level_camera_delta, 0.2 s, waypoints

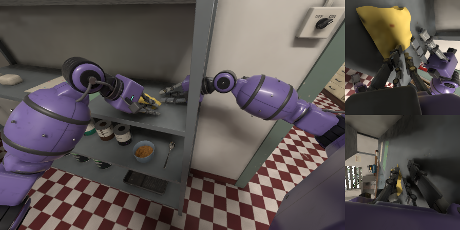R -31 287 501, -84 41 35, 40 91 -9, 20. L -78 289 410, 49 71 51, 46 -70 54, 12. Camera 1231, 0 62 78, 100 0 0

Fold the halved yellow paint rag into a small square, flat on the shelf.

R500501500500500500499 L494501495500500500501
